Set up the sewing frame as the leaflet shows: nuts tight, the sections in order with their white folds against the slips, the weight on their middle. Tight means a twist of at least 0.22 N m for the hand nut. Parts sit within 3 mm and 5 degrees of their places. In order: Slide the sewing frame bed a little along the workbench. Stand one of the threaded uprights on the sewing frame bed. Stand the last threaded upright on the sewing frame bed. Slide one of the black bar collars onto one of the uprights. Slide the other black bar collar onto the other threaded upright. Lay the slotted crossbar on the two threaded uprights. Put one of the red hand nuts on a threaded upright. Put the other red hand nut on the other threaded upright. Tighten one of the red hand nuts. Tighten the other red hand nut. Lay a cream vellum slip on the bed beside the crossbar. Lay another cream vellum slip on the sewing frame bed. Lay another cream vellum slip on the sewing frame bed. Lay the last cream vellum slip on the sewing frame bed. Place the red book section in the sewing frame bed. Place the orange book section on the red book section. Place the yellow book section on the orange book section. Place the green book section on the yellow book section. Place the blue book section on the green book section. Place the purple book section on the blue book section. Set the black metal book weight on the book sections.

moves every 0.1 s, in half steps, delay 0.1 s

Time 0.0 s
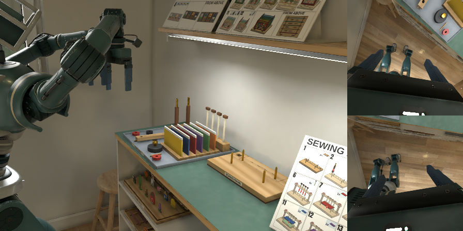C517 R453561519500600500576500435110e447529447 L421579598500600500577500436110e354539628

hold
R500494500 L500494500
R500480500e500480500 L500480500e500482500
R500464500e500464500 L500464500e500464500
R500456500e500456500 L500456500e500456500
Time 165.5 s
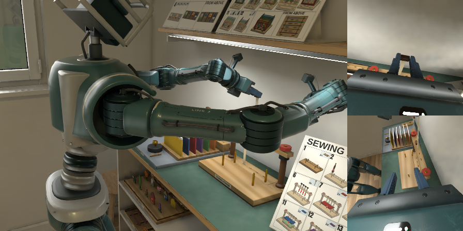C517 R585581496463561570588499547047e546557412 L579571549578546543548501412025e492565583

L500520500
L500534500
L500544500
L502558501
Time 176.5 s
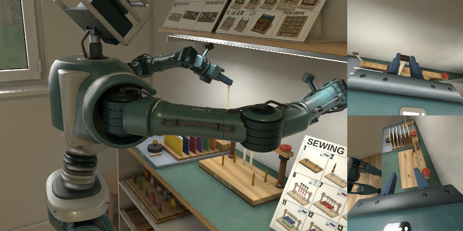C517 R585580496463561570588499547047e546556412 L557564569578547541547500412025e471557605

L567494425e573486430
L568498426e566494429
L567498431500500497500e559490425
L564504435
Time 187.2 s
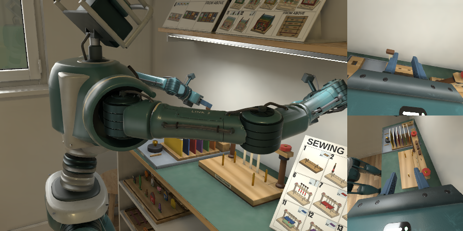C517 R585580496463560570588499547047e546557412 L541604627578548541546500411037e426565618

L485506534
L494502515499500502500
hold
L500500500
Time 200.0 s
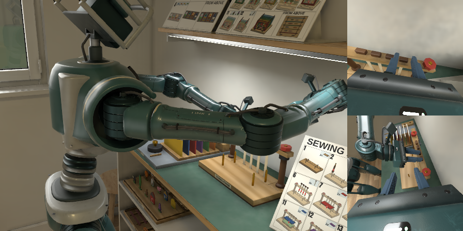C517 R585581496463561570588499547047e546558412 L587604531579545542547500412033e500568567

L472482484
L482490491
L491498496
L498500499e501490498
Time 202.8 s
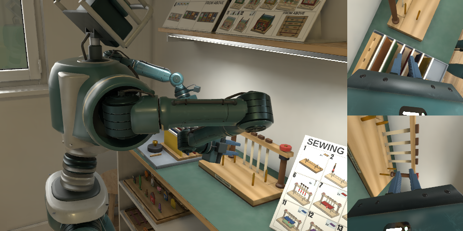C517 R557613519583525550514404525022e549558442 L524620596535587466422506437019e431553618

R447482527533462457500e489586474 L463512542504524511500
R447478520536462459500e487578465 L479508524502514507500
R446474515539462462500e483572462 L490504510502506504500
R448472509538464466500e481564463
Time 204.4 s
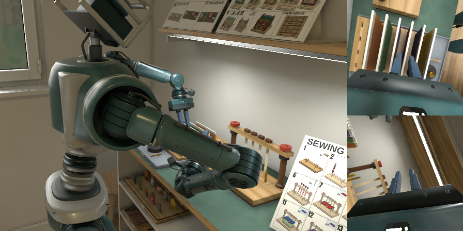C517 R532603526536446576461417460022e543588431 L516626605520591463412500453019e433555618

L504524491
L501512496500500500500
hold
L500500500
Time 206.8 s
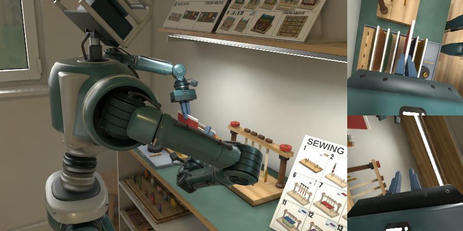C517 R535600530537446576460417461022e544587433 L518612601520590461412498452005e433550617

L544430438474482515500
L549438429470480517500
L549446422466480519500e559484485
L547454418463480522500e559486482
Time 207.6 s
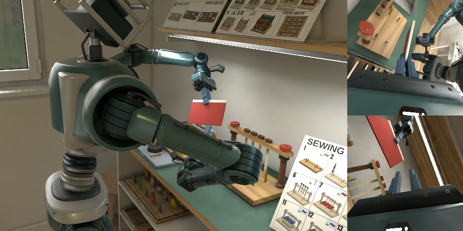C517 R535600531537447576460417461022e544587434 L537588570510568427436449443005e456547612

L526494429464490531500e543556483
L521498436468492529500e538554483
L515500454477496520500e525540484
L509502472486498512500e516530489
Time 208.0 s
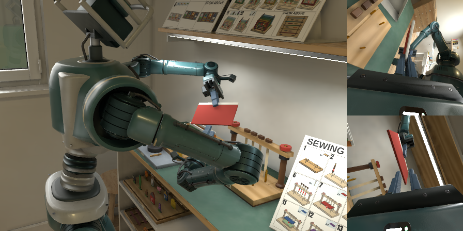C517 R535600531537447576460417461022e544587433 L543586554503548412455422456005e466558608

R500500500 L504500488494498505500e502512497
hold
hold
hold
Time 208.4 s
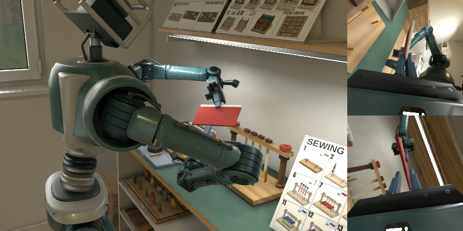C517 R535600531537447576460417461022e544587434 L544586550502542409460417461005e468562606

R504496505
R508492513
R512486524
R514482528
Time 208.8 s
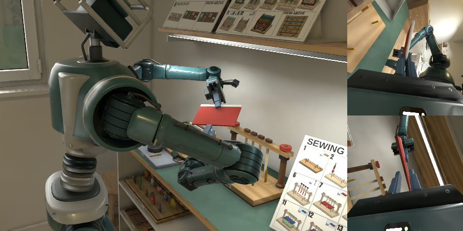C517 R536599532537446576460417461022e544587434 L544586550502542409460417461005e468562606

R512482524
R508486516
R504494508
hold
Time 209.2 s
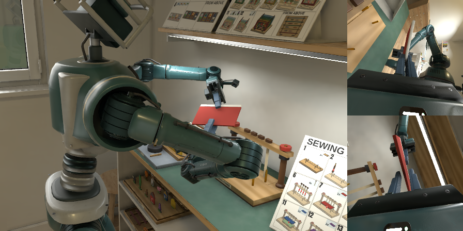C517 R538595537537446576460417461022e545585437 L544586550502542409460417461005e468562606

hold
R501500498500500500478
Re501494506
R500500500
hold
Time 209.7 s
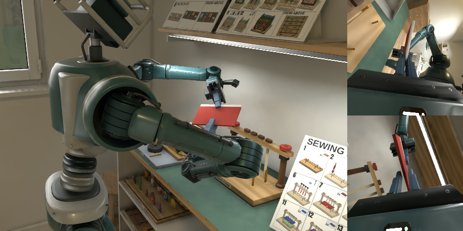C517 R538595537537447576460417461013e545585437 L544586550502542409460417461005e468562606

hold
hold
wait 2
L500500500500500500514
hold
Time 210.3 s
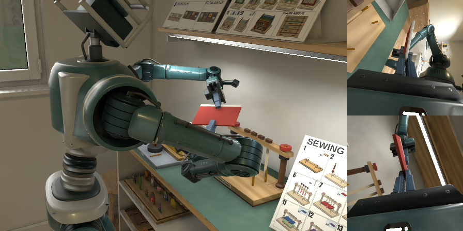C517 R538595537537447576460417461005e545584438 L544586550501542409460417461005e468562606

hold
hold
R499502494499502502500 L500498507
R498506486499504504500 L500496520501500498500e497514500
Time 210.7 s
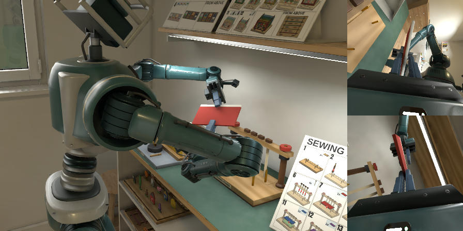C517 R538595537537447576460417462005e545584438 L544586550501542409460417461019e468562606

R502510481500510510500 L497502540508504493500e497520500
R510510477499520522500 L495520566517508488500e497516500
R518512476497528530500 L493536585524512481500e496504502
R526518479496530535500 L489548594529516474500e494496505
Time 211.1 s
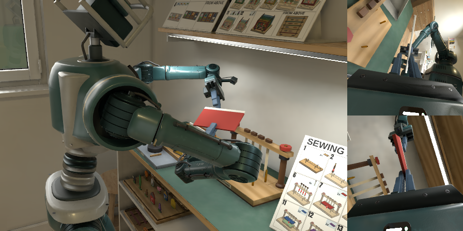C517 R540597533552453572467412467005e544587435 L543589562501550413453424456019e468565607

R532528484491530536500 L489556594533518472500e492490507
R533536490485528536500 L491560596536518472500
R536544495482526537500 L491560598536518472500
R537548498479522537500 L489562597534520471500
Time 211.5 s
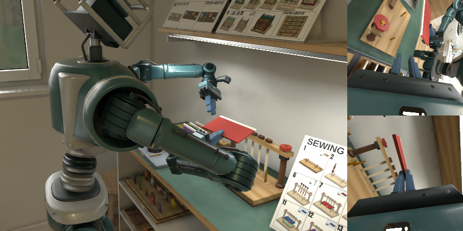C517 R547604530576477560486403481005e542593435 L541601582503570428433448447019e466564608

R539556502475518536500e498500509 L491562598536520469500
R536558505472514537500e503492512 L494558598536518469500
R534558508471512536500 L493556595536518472500
R532554511470508533500 L494552588532516474500
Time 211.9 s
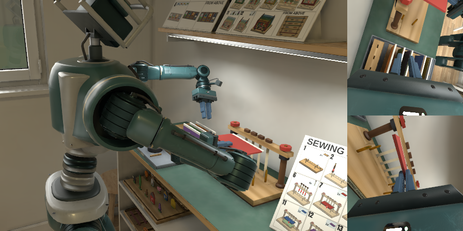C517 R555616530586511551512401501005e541594437 L539614604511585448417479448019e461565610

R524544511476506525500 L497540570526512479500
R515528506484504518500 L498528549518508486500
R508516503492502511500 L498516526510506493500e493498502
L500506510505502496500e496494502
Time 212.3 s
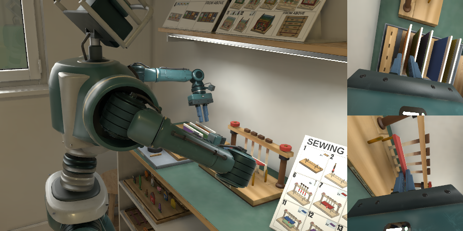C517 R560624532584533543529406516005e541593440 L538622617518590461411499454019e458567611

hold
hold
hold
R503510500 L499508494
R506524502 L500518490499498502500
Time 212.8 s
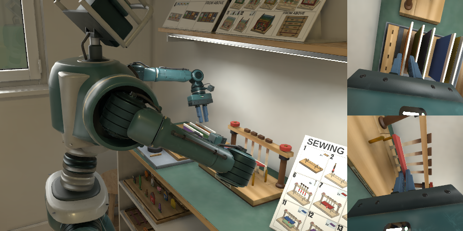C517 R560625533583534543530406516005e541593440 L538622618519591463411500454019e457566612

R511538506 L504530485
R512544507500498497500 L509538482
R511542506 L506536485
R509532504e495508506 L504524491500500500481
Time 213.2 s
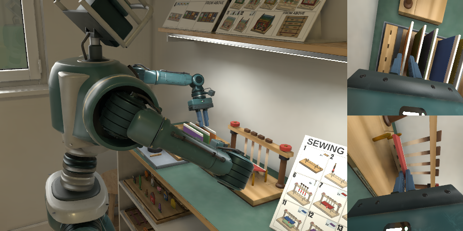C517 R562632534583534544530406516005e540596440 L539628615519591462411499454019e458569611

R506524502e498504506 L504512495
R506518502500500500517e498504503 L501504498
R502514501498500506500e499502502
R500510500495500514500e503494500
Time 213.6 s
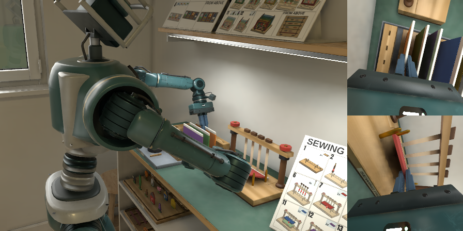C517 R563638534583533544529406516010e539597442 L539632614519591462411499454005e458570611

R498510499490500520500e508488499
R495512496485500526500
R486510492486500525500
R477506490491500518500
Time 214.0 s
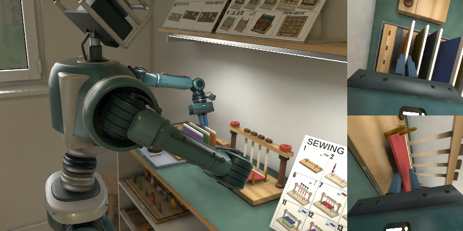C517 R563641534578548541542412523022e540595442 L539632614519591462411499454005e458571611

R474504488494500511500
R480500487 L500498500
R488500493 L500488500
R495500496 L500476500
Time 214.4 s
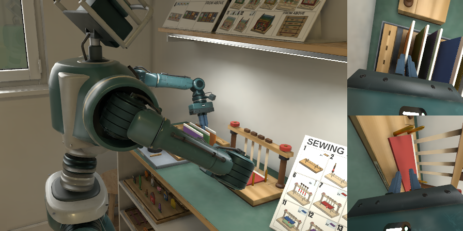C517 R558642532573557538550418527022e540595440 L539632614519591462411499454005e458571611

L500468500
R500500500 L500464500
L500464500e495478504
L500472500
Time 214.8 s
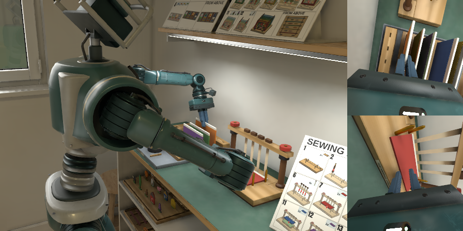C517 R558642531573557538550418527022e540595440 L539625614519591462411499454005e458568611

L499486502
hold
hold
hold
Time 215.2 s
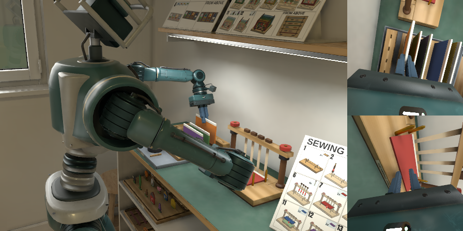C517 R557642531573557538550418527022e540595440 L539622614519591462411499454005e457566612

R503502502502500497500
R505504506504498495500
R510504507
R512502507
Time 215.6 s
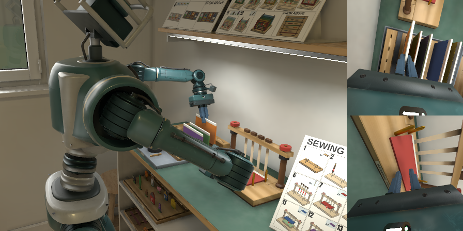C517 R558642532574555539548416526022e540595440 L539622614519591462411499454005e457566612

R511502506
R508500503
R501500498
R494500495
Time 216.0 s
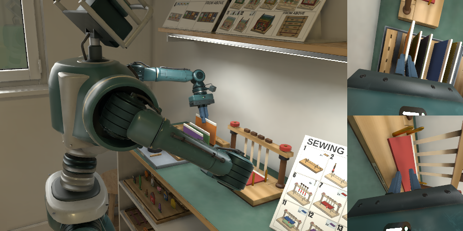C517 R560642533574555540548416526022e540595441 L539622614519591462411499454005e457566612

R488498493
R488496493
R492498497 L500498500
hold
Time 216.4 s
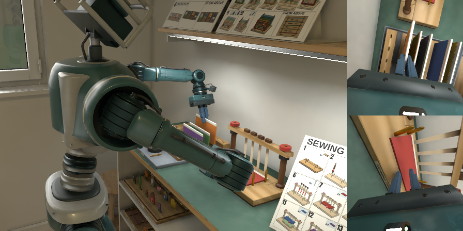C517 R558642532574554540548416526022e540596440 L539622614519591462411499454005e457566612

hold
hold
R497492500502498494500 L500486500
R492482501507494488500 L501468498
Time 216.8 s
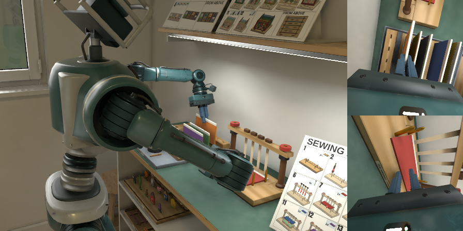C517 R558642532574554540547416526022e540596440 L539621614519591462411499454005e457566612

R484468501516486479500e502496481 L502442494499498502500
R479454502523482470500e502496474 L502422487496498502500
R476444502526480462500e500500473 L508410466490494503500
R472442501527478460500e500500473 L514416445484490508500
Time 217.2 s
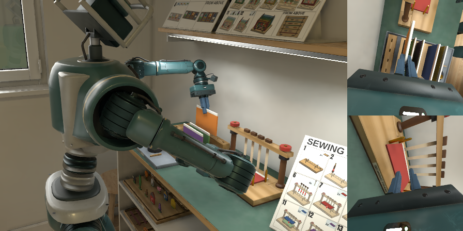C517 R554633532577534554528406518022e540595436 L540608612519590461412497452005e457561612

R469440502529476462500 L519434422476488512500
R469438502529476462500 L523450402469484514500
R467440500527476460500 L521462396466482519500
R466440499529476459500 L518464393463482522500e525502486
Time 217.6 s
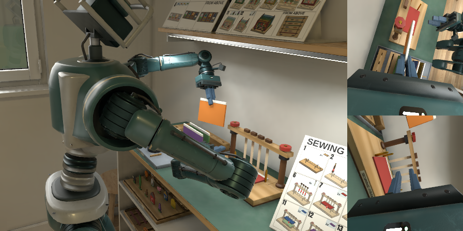C517 R547620532571498571498400499022e540595431 L544594594516583446419479445005e461558610

R466440499527476460500 L512468394464482525500e521502488
R466440499527478460500e508486499 L506472392461482528500e518510489
R465442496528478463500e508486503 L500480397460482533500
R468450496525480466500e506486505 L495486406461484535500
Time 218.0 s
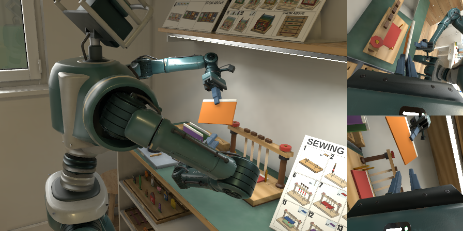C517 R539607532552464578472407476022e541594429 L547587570509567426434448445005e466559608

R477462498518486473500 L491492416461486535500
R484478498510490483500 L490498430466488532500
R493490500 L492500451475492524500
L493500470484496515500
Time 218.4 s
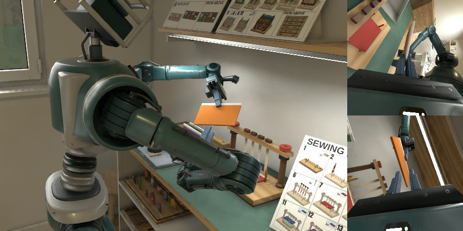C517 R535600531536448577460417462022e542591430 L545586553503546411456421457005e468565606

L497500488491498508500
hold
hold
hold
R502494507
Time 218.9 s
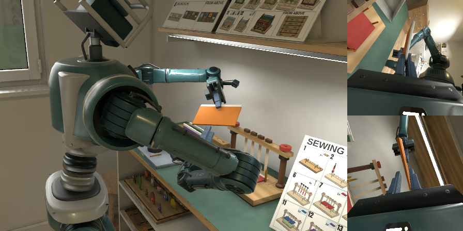C517 R535600531537447577460417462022e542591430 L545586550502541409461417461005e468567606

R508488513
R513482522
R515480526
R513482522
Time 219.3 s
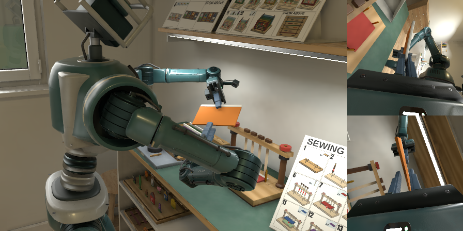C517 R537597535536447577460417462022e542590431 L545586550502541409461417461005e468567606

R511488516499500502500
R507494508
hold
R500500500
